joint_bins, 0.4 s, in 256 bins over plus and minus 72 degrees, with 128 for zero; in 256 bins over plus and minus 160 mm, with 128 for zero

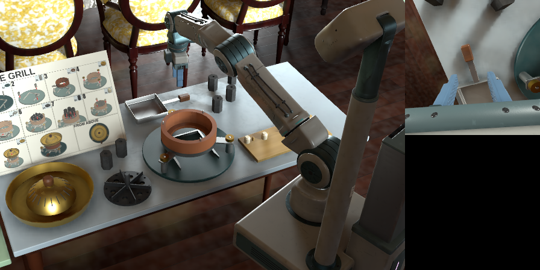R joints -1 59 -24 50 21 74 -78, 738 -107 110, 0 0 -100, -86 50 0, 50. Torso joints 481. Base. Camera -508 1067 1259, 53 -56 -63, -71 -71 3

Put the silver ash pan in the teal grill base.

129 130 132 129 125 124 112 115 128 128 128 128
